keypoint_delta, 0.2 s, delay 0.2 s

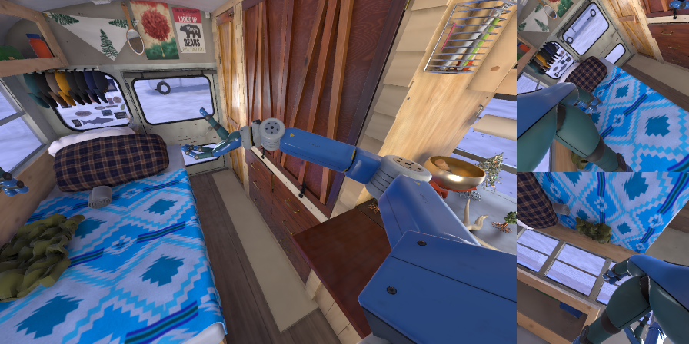R -182 189 475, -86 -50 11, -51 83 -22, 96, tips 15 -12 123, 21 106 124, 4 106 125. L -433 212 193, 0 100 0, 38 0 -93, 96, tips 15 12 123, 21 -106 124, 4 -106 125. Base. Head -22 35. Camera 1490, 0 58 82, 100 0 0

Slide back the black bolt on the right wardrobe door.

R527583573674655704577511687t500500500i500500500m500500500 L500500500500500500500500500
